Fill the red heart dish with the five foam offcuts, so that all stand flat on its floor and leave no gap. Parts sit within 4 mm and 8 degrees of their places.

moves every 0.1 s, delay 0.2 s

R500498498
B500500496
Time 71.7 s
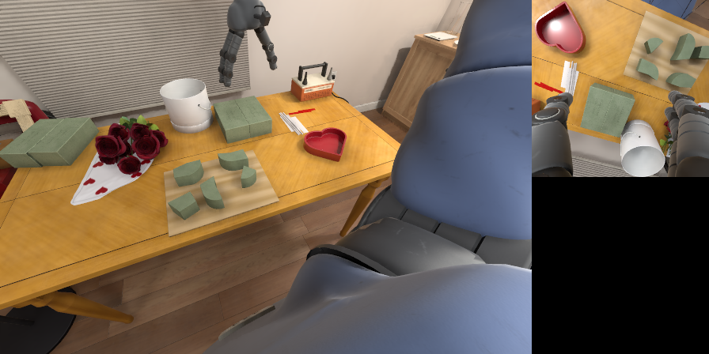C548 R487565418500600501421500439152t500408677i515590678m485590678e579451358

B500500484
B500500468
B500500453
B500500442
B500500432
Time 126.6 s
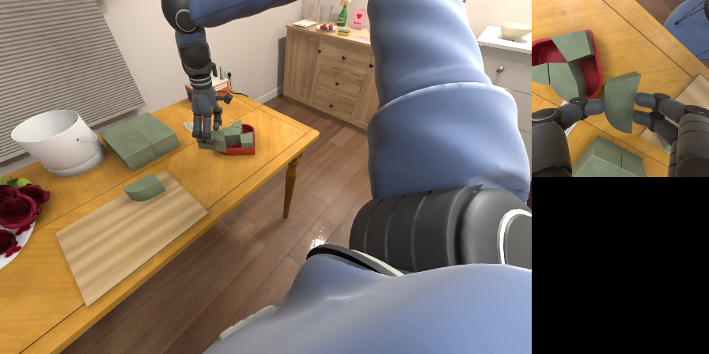C548 R455612399498600500475499403039t500467659i515529660m485528660e559497396

R526499541501539500500
R527500541501539500500e521513501
R527502540500539500500e517513501
R525504539500538500500e515515502
R523508534501534500500e512514502
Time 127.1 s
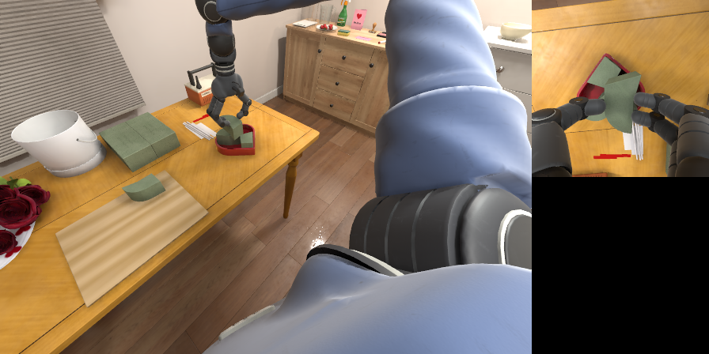C548 R468612419499600500421499439039t500467659i515529660m485528660e572502396

R519509528501528500500
R512507519501519499500
R507503511501511499500
R502500504501505500500
hold
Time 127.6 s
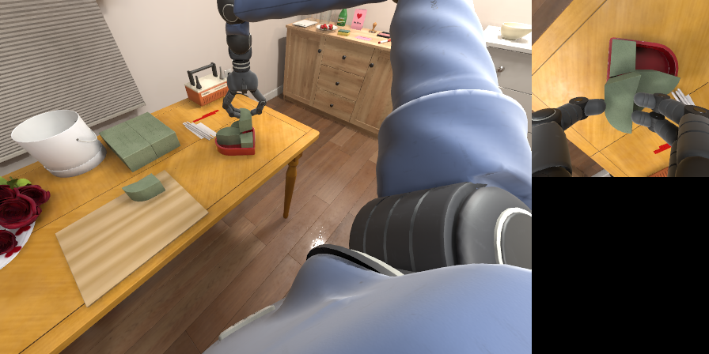C548 R479616437499600500400499492039t500467659i515529660m485528660e578508397

R500498498501500500500
hold
hold
R500500499
R500503498
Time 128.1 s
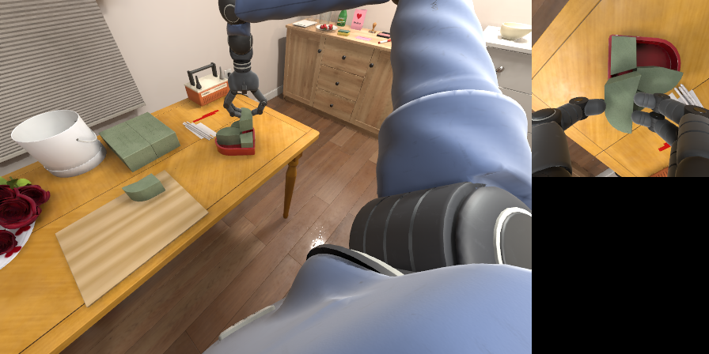C548 R479616438499600501400499495039t500467659i515529660m485528660e578508397

R500507498
R499509498
R499509497
R499508496
R499506496
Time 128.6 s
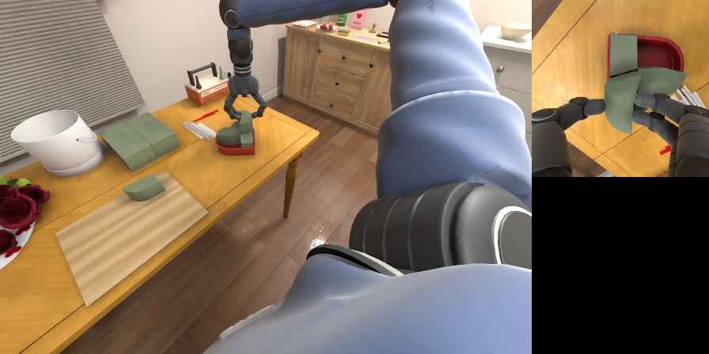C548 R479620438499600501400499495039t500467659i515529660m485528660e578510397

R498504496
R498504497
R499505498
R500507499500501500500
R500508499
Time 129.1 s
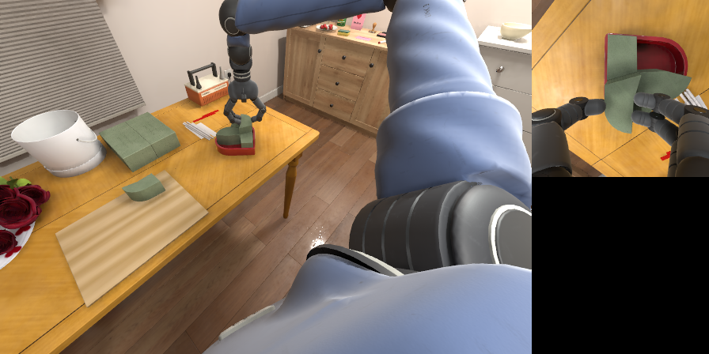C548 R479624436499600501400499495039t500467659i515529660m485528660e577512398

R500508499
R501507499e497501501
R501506499e497502501
R500504499t500504498i500497499m500497499
Rt500501500i500499500m500499500
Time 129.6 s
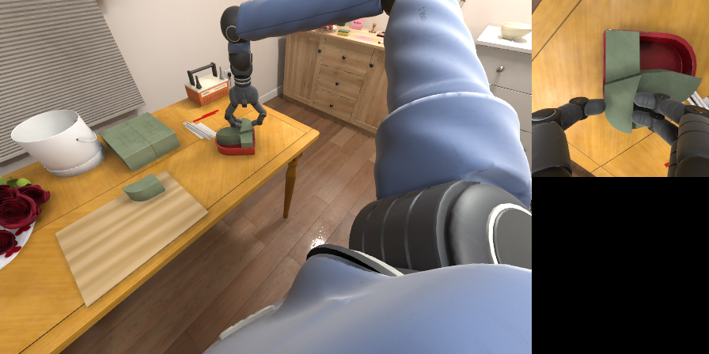C548 R479629437499600501400499496039t500467659i515529660m485528660e577513399

Rt500499500i500501500m500501500
R500498499t500498500i500502500m500502500
Rt500496500i500504500m500504500
Ri500505500m500506500
Rt500499500
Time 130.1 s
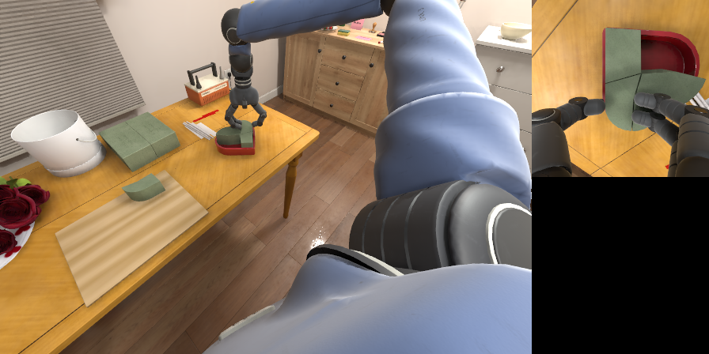C548 R479630437499600501400499496042t500466659i515530660m485529660e577514399

hold
Rt500499502i500503503m500503503
R500496499
R500494499t500499501
R500495499
hold
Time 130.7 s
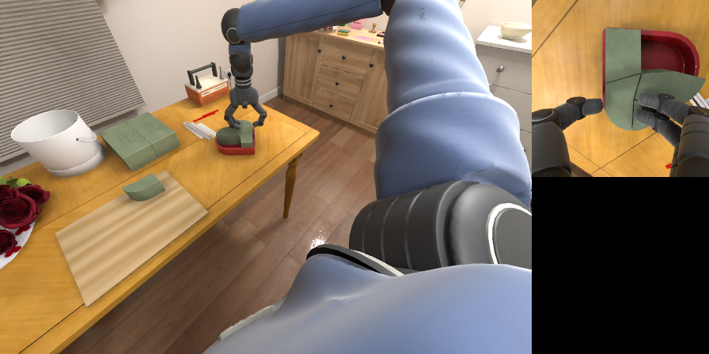C548 R479629437499600501400499496051t500462661i515536662m485536663e577514399

R499498498
hold
hold
R500498499
hold
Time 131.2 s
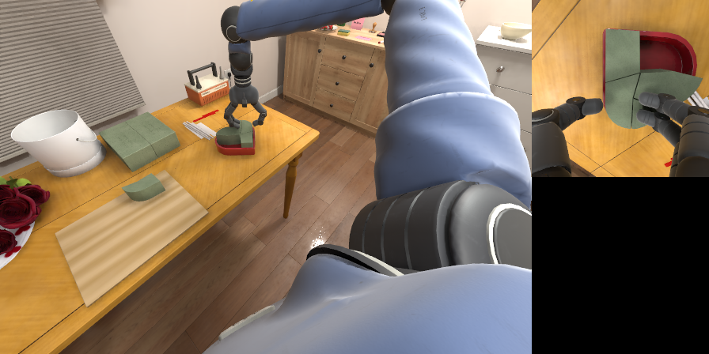C548 R479629437499600501400499496052t500462660i515537663m485537663e577513399

R500497499
hold
R500498499
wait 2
R500492499
R500484498500499499500t500499503i500503505m500503505
R497473495500497499500t500495509i500504507m500505507
R492469491500494500500t500495508i500504506m500504506
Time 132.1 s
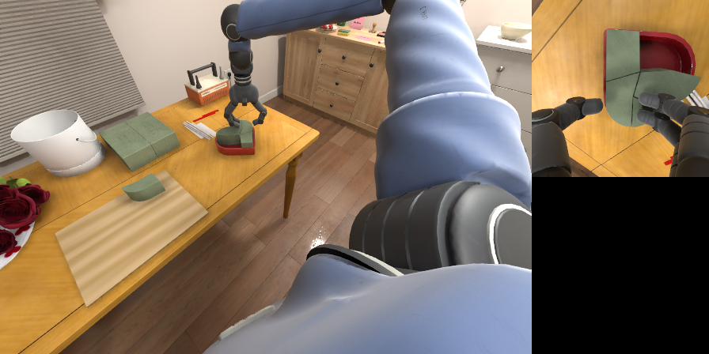C548 R479627437499600501400499496052t500462661i515537663m485537664e577513398

R482475482500487500500e489485498
R473488472500479499500t500498502e479487501
R462495462500470499500t500499500e470489503
R456498456500465500500t500500499e466490503
R453499453500463500500e461489502
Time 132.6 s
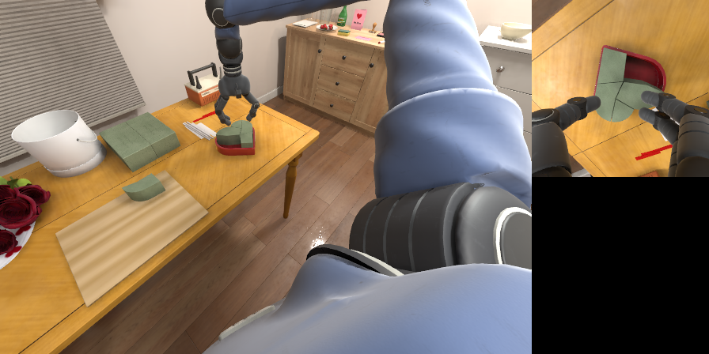C548 R470617428500600501404500472063t500457670i515542670m485542671e573506397

R453498452500462500500e458489501
R452498452499462500500e456491501
R452498452499462500500e454490499
R452499451499462500500e452490497
R452499451499462500500e451490495
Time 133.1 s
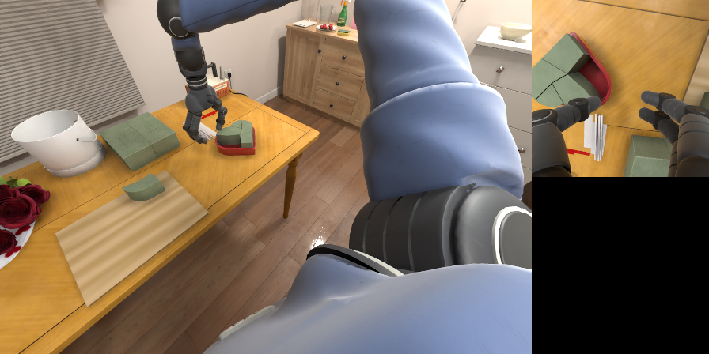C548 R446616404500600501444501417062t500457669i515542670m485542671e552499398

R452499452499462500500e450491493
R452499452499463501500e449492490
R452499452499462501500e449492488
R453498453500463501500e448492485
R456499456500466501500e451494484
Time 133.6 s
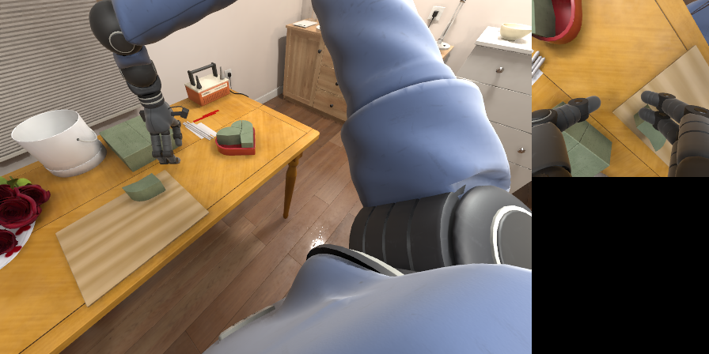C548 R420617379500600501510501401062t500457669i515542670m485542671e524492394

R461500460499469500500e457496485
R471504470499476500500
R480509480500484501500
R491513489500492501500
R497513496
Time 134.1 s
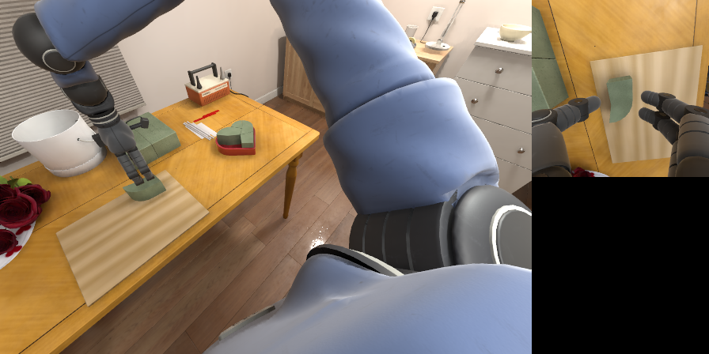C548 R401618359500600500561500421062t500457669i515542670m485542671e499488385

R500508499
hold
hold
R500502498
R500507499
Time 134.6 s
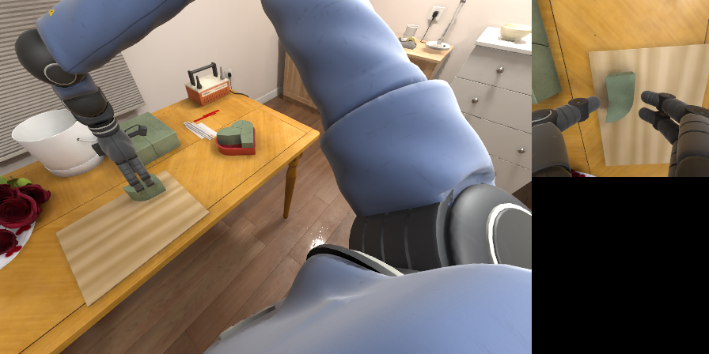C548 R399623358500600500564500424062t500457669i515542670m485542671e495491385

R500514499
R500517499
R500515499e496510503
R500510499e497507502
R499504498500500501500e499504502
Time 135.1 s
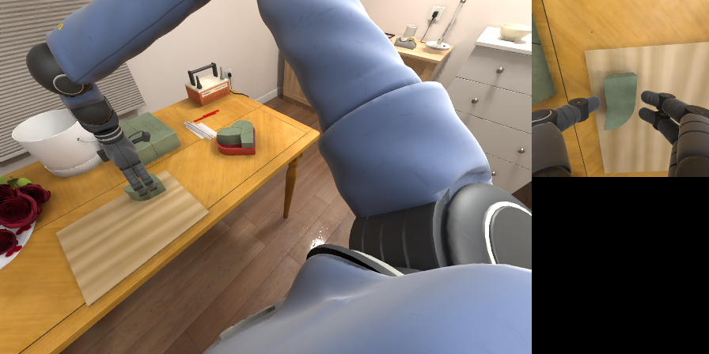C548 R399628358500600500564500423062t500457669i515542670m485542671e494495386

hold
hold
Rt500502498i500495494m500496494
Rt500505492i500495492m500495492
Ri500495493m500495493
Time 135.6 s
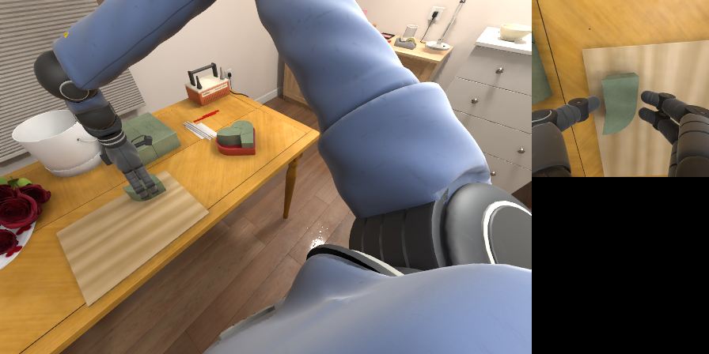C548 R399632358499600500564501423062t500457669i515542670m485542671e493496387

Rt500503495i500496495m500496495
Rt500501498i500495497m500495497
Rt500501499m500496498
Rt500502498i500497499m500497499
Rt500503498i500495499m500494499
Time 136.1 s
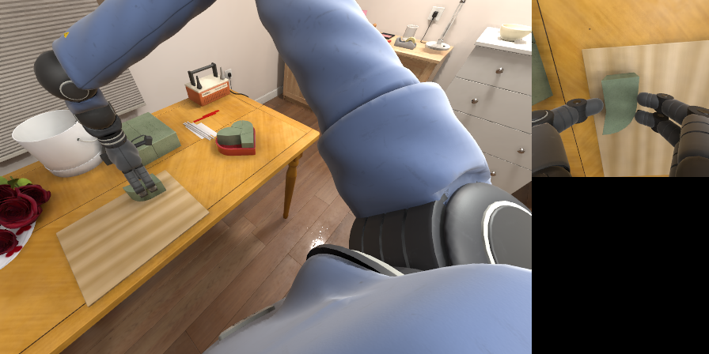C548 R399631358499600500564501423048t500463661i515533661m485533661e493496387

Rt500504499i500495500m500495500
Rt500504500i500495500m500495500
Rt500501501i500499500m500500499
Rt500503499i500498499m500498499
R500498499m500498498
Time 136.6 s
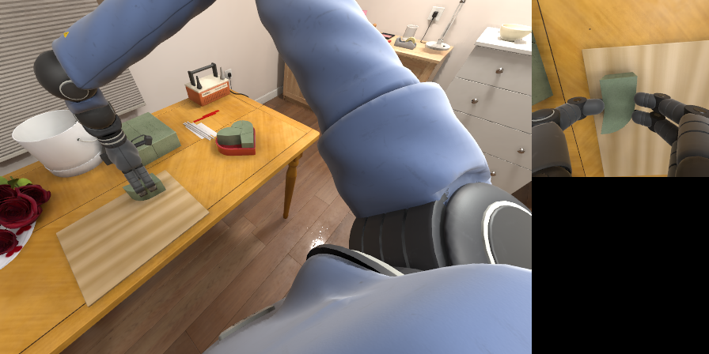C548 R399631358499600500564501423042t500464660i515529661m485529661e493496387

R500492499t500504498i500497499m500497499
R500484499
R500472498
R500465498t500504498
R500469499
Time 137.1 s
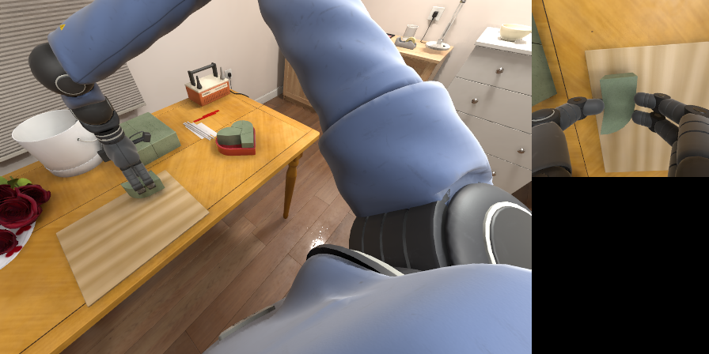C548 R399627358499600500564501423042t500464660i515529660m485529660e494494386

R500479499
R500489499
hold
hold
hold
